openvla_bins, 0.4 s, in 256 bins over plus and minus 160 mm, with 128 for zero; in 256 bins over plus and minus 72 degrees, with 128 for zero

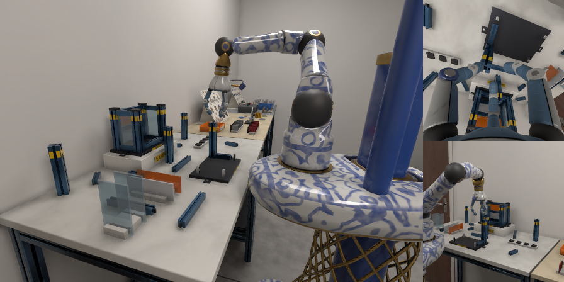R 25 -120 898, -10 95 31, -52 22 -83, 42, tips 0 -29 147, 25 15 146, -25 14 146. Base. Camera 355, 1 -96 -28

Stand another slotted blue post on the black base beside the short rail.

65 135 127 123 181 141 75 128 128 128 128 128 128 128 128 128 128 128 128
